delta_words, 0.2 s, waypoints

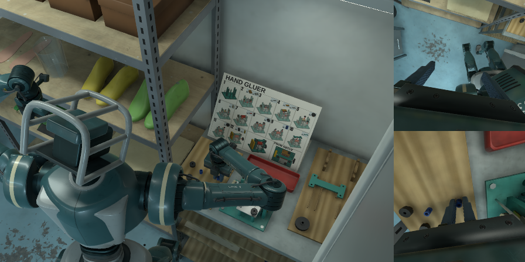R 57 1398 858, 0 100 0, 88 0 -48, 17. L -515 989 813, 0 100 0, 88 0 -47, 110. Base. Camera 1421, -2 79 62, 100 2 0

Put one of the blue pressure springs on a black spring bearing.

R right 0 close 7
